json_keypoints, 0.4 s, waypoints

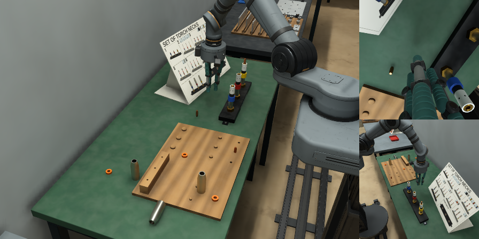R 523 -303 111, 0 0 -100, -33 -94 1, 24. Base. Camera 168 997 892, 29 -76 -58, -93 -36 0
{"arm": {"points": [523.2, -302.5, 231.2, 530.0, -282.4, 111.0, 515.5, -323.7, 111.3]}, "base": [0.0, 0.0, 0.000]}

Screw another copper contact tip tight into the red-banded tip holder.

{"arm": {"points": [549.8, -242.1, 195.8, 538.9, -223.0, 75.8, 560.9, -261.0, 75.8]}, "base": [0.0, 0.1, 0.000]}
